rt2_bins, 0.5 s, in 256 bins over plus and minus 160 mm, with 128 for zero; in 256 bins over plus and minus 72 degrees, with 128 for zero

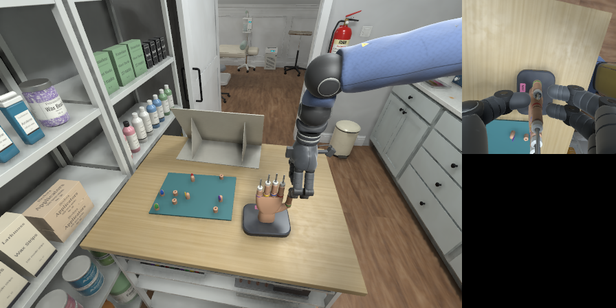R 607 -224 1064, -4 2 -100, -100 9 5, 22, tips 0 -23 159, 15 21 160, -15 21 160. Camera 143 -9 1569, 79 -2 -61, -3 -100 0

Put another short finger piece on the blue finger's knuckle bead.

0 128 128 128 128 128 128 75 128 89 144 128 169 144 128 169 144
